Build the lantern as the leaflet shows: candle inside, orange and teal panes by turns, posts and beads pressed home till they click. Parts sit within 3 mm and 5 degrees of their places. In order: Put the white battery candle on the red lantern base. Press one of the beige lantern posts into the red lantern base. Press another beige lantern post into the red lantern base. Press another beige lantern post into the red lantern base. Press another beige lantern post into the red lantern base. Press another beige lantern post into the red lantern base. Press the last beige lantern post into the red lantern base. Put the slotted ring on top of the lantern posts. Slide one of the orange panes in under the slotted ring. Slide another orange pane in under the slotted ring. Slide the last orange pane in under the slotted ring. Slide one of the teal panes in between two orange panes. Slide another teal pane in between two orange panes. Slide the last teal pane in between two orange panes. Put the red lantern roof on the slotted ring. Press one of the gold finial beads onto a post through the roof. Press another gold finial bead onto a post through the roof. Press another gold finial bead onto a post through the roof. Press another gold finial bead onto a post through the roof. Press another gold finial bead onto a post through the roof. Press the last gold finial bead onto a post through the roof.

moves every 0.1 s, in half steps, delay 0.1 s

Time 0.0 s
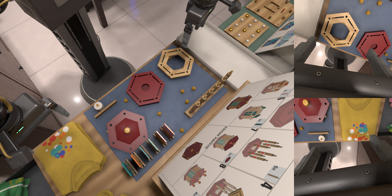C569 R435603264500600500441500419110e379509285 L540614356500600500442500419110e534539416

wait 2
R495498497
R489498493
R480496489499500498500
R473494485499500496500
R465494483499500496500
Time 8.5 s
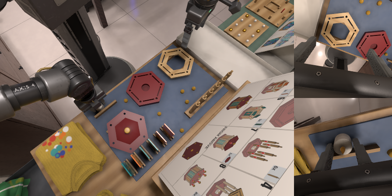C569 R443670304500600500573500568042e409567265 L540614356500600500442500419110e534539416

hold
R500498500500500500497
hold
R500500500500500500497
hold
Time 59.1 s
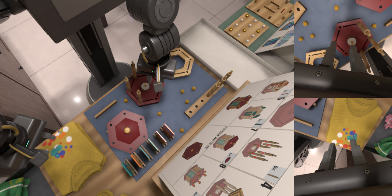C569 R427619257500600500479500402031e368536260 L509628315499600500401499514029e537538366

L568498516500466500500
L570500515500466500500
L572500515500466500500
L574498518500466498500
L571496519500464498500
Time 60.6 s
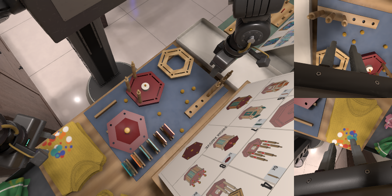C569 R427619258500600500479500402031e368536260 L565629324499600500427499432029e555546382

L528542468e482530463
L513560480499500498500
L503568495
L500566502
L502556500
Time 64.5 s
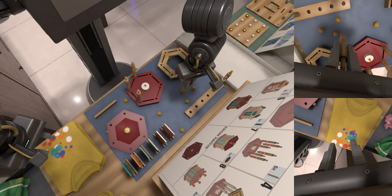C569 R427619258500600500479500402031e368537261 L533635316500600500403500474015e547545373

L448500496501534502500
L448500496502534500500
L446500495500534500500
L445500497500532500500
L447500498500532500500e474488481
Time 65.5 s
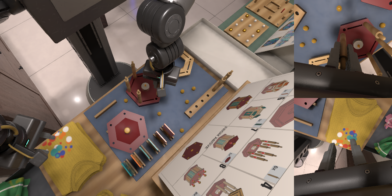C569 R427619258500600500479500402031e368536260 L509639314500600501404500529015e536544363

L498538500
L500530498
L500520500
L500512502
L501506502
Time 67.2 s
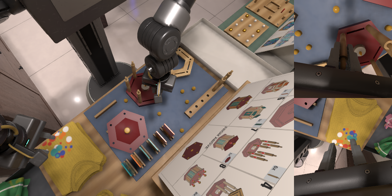C569 R427619258500600500479500402031e368536260 L508650314499600501404499529015e537552361

L502512500e497500497
L500512500
L500510500
L500510500
L502512500
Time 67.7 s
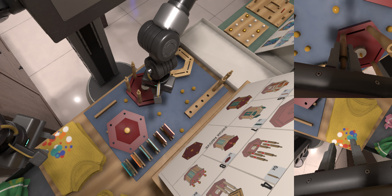C569 R427619258500600500479500402031e368536260 L508651314500600500404500529015e536553360

L502514500
L502516500
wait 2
L502512500
L502508500
L502504500
L502500500
L500498500
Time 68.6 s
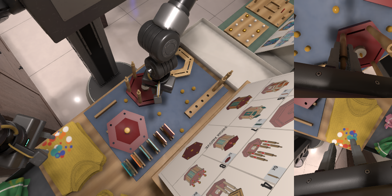C569 R427619258500600500479500402031e368537260 L508651314500600500404500529015e537553360

L500496500
L500494500
L500492502
hold
hold
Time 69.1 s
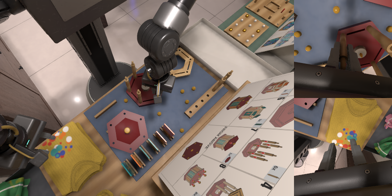C569 R427619257500600500479500402031e368536260 L508651314500600500404500529015e536552360

hold
L500500500
L500504500501500502514
hold
hold
L500500502500500500500
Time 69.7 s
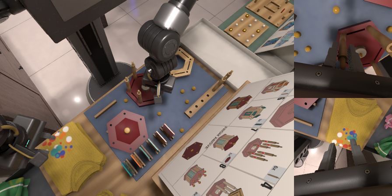C569 R427619258500600500479500402031e368536260 L508651314500600500404500529029e537553360

hold
hold
L500500500
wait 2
L500492500
L500482500
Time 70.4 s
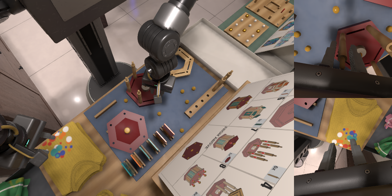C569 R427619258500600500479500402031e368536260 L508651314500600500404500529029e537552361

L500468500
L500452502
L501436502
L503428503
L510428502500498500500e495448519
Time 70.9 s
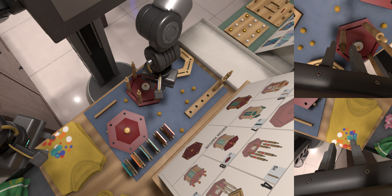C569 R427619258500600500479500402031e368536260 L509637314500600500404500529029e537543364

L517438506500494500500
L536460513500484500500
L554480517502472500500
L565494520502466500500
L567500522500466500500
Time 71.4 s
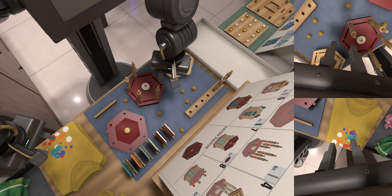C569 R427619258500600500479500402031e368537260 L517627317500600500401500514029e540537370

L564502524500466500500
L564500524500466500500e533502535
L566500524500466500500
L568500525500466500500
L568500525500466500500
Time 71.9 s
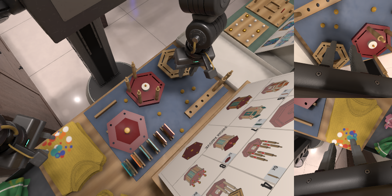C569 R427619258500600500479500402031e368536260 L537627324499600500402499479029e551539381

L567498522500466500500
L565500522500466498500
L566500524500466498500e520502527
L566502524500468500500
L567502520500468500500
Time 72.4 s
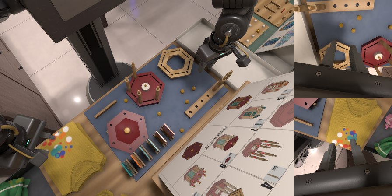C569 R427619257500600500479500402031e368536260 L555627330499600500413499450029e558541389

L566504518500466500500
L565502512500468500500
L560504490500478498500
L555512470
L541528465
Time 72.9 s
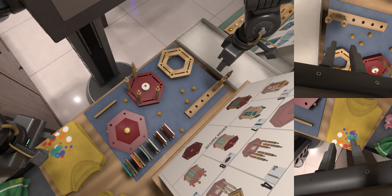C569 R427619258500600500479500402031e368536260 L570628331499600500427500432029e560544390

L529546472500500500500
L516562485
L505568495e503538488
L500564498
L498554500
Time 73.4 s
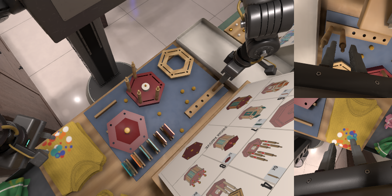C569 R427619258500600500479500402031e368536260 L576643326499600500427500432029e558553382

L498544500
L500534500
L502522500
L500512502
L500504502
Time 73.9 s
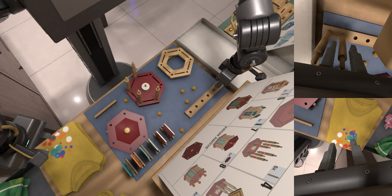C569 R427619258500600500479500402031e368536260 L576652326499600500427500432029e558561381

hold
L500500500
hold
L500500500500500500471
hold
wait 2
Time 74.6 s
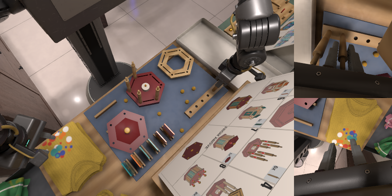C569 R427619258500600500479500402031e368536260 L576653326500600500427500432015e558561381

hold
hold
L500492500
L502482500
L502468500
L500456502
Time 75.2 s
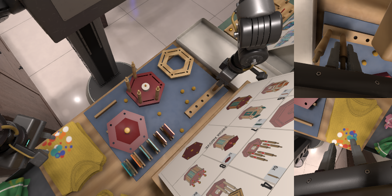C569 R427619258500600500479500402031e368536260 L576649326499600500427500432015e558559381

L493444502
L485440503e495454511
L465452510
L442466517500502500500
L434480519500508500500
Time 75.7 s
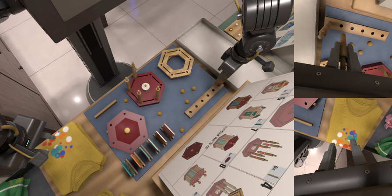C569 R427619257500600500479500402031e368536260 L569636328500600500427500432015e559549386

L436488518500516500500
L440496517501524502500
L445498516501530502500
L451500515500532500500
L453500515500532500500e497486505
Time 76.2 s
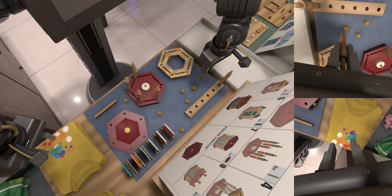C569 R427619257500600500479500402031e368536260 L553635332500600500413500450015e560546390

L451500515500534500500
L450500513500534502500
L448500512500532502500
L446500512502532500500
L445500514502534500500
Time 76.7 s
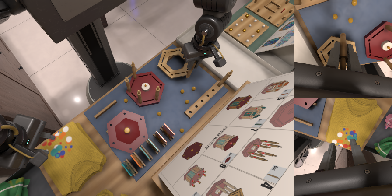C569 R427619258500600500479500402031e368537261 L539635336500600500402500479015e559543389

L447500516500534500500
L449500514500532500500
L452500513500532500500e489488487
L450502513500534502500
L449500514500532502500
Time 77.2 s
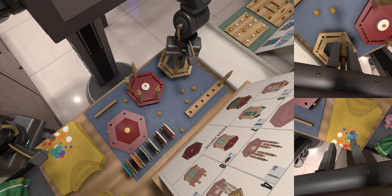C569 R427619258500600500479500402031e368536260 L526635339500600500401500511015e556541386

L449500514502532500500
L449498514502534500500
L447498514500534500500
L447498514500532500500
L447500514500532500500e477488476
